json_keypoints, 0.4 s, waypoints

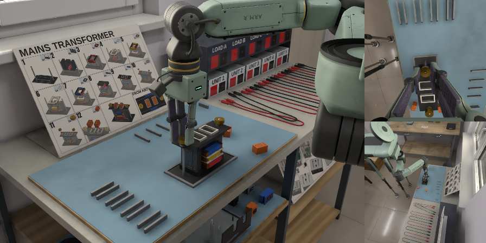R 574 -84 126, 0 0 -100, 97 -23 0, 22. Base. Camera 171 516 512, 50 -74 -44, -83 -56 0
{"arm": {"points": [573.8, -85.0, 245.6, 553.3, -79.7, 125.7, 594.3, -89.2, 125.6]}, "base": [0.0, 0.0, 0.000]}

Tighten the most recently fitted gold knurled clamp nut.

{"arm": {"points": [574.9, -84.2, 246.5, 568.3, -69.2, 126.5, 582.4, -99.9, 126.6]}, "base": [0.1, -0.1, 0.000]}
